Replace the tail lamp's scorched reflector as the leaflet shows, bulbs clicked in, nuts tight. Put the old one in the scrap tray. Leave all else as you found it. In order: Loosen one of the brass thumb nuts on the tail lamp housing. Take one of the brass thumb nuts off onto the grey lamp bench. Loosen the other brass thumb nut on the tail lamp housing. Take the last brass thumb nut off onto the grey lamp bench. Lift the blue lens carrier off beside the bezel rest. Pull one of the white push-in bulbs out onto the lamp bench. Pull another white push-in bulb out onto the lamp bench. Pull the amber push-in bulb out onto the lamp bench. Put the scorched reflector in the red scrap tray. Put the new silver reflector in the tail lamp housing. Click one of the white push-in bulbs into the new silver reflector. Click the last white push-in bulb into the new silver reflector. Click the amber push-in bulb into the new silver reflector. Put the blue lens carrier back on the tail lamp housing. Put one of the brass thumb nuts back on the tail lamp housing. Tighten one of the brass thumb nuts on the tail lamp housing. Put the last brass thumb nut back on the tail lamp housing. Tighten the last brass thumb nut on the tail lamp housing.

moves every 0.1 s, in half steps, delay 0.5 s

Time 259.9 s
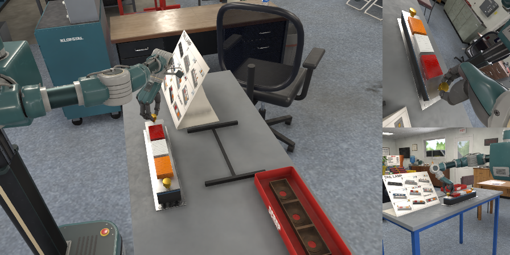C538 R450681504500600500442500419020t514528624i523563626m506563625r490543556l478542551e434617454

R497504500
R497504500
R497502500502506499500t502523492m501491496
R497502500502546499500
R497502500502590499500
R498502501500616500500e518524446
R498502501500620500500
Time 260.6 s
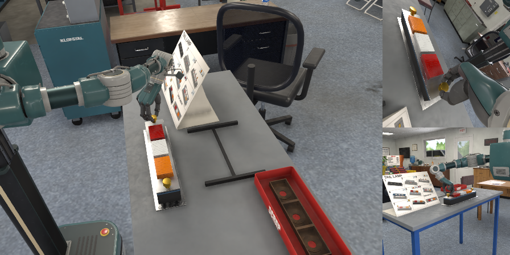C538 R450682504500600500441500419020t514528624i523562626m506563625r490543556l478542551e434617454

R500500500500622500500t504524491m499490496e526518401
R500502500502622499500
R500502500502622499500t505525491i498486495m499489496e516512374
R499502498502622499500
R499502498502622499500t505526491i497485495m499488496e501496377
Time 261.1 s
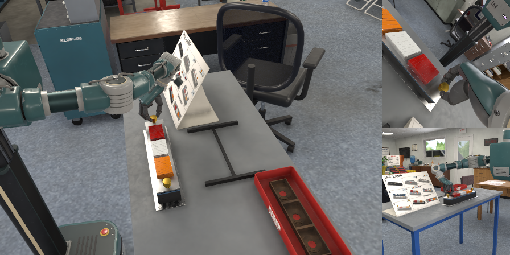C538 R450682504501600500406500466020t513528624i524562625m507564625r490543556l478542551e438622444

R499502498502618499500
R499500498502604499500e499454422
R499502498502588499500t505524491m500488495
R500502500500580497500
R499502498500576497500t504523492
